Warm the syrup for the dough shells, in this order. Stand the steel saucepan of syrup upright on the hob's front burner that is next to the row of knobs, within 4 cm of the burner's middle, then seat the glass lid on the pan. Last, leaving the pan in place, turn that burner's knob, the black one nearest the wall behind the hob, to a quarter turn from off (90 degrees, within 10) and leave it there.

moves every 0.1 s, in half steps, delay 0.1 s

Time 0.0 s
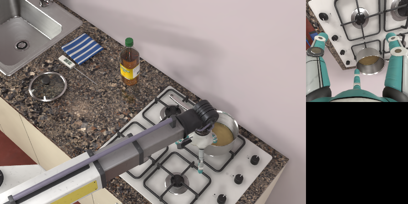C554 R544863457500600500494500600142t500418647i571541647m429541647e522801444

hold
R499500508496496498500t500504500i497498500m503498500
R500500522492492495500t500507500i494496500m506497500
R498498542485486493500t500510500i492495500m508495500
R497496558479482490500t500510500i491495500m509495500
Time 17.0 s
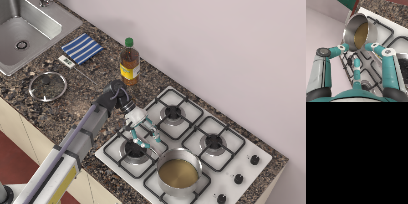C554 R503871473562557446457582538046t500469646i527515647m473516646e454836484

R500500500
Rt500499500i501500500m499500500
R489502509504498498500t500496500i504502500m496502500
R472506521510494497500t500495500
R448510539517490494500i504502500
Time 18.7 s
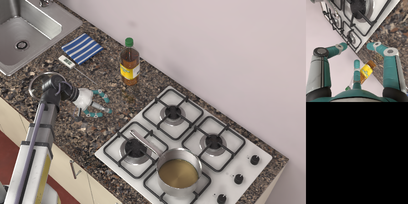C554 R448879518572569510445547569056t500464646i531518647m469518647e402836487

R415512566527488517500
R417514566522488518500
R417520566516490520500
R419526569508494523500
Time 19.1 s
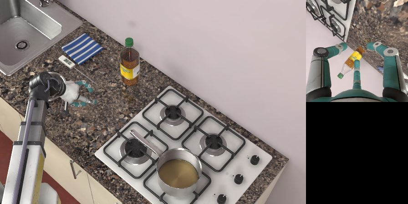C554 R430882533561574527435529570056t500464646i531518647m469518647e393836491

R419532569500496526500
R421534567491498529500
R423536567487498531500
R421536567485498533500
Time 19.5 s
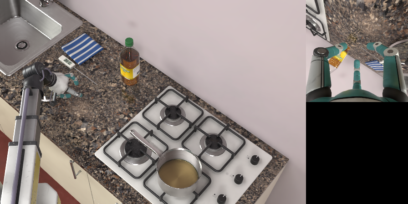C554 R413889547545586524429518568056t500464646i531518647m469518647e386836507

R421534569483500533500
R421530569483500533500
R419526571483500533500
R419520569481500534500
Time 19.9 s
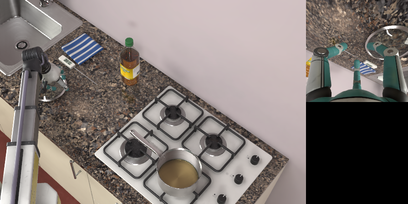C554 R395895561524596513426509567056t500464646i531518647m469518647e382836529

R419514571481498534500
R428508561485498531500
R443504549488500523500
R467500529493500515500
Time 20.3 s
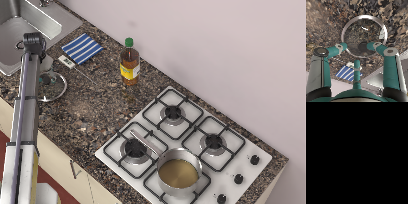C554 R380898574503600501425502566056t500464646i531518647m469518647e379836548

R487500511
R498500500
hold
R500500500
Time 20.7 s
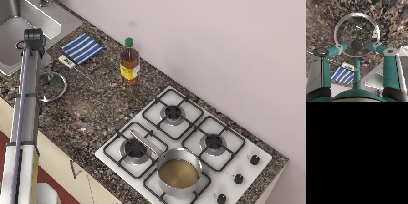C554 R378898576500600500424500566056t500464646i531518647m469518647e379836550

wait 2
R500502500
R500512500e500512500
R500528500e500528500
R500542500e500540500
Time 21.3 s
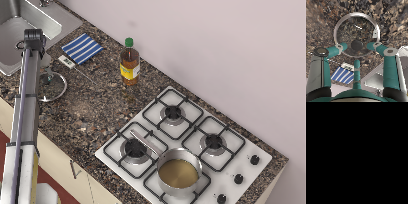C554 R378899575500600500425500566056t500464646i531518647m469518647e379839550

R500550500e500546500
R500544500e500546500
R500532500e500532500
hold
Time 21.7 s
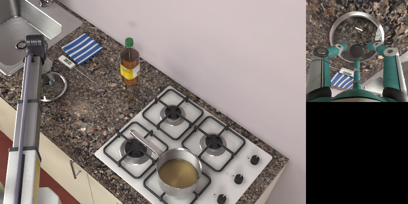C554 R378909576500600500425500566056t500464646i531518647m469518647e379848551

hold
hold
hold
Ri499499500m501500500
